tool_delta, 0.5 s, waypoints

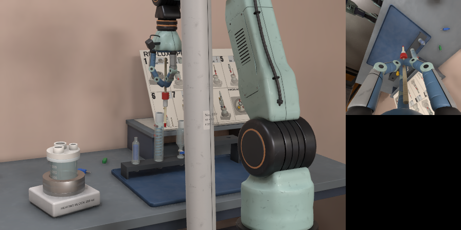R -16 210 1418, 0 100 0, -51 0 86, 1, tips 0 -6 146, 7 5 146, -9 5 146. Base. Camera 1403, 1 21 98, 100 -3 0

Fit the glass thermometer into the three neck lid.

R689484488500500459499t500508496i487494493m515493492 B500500500
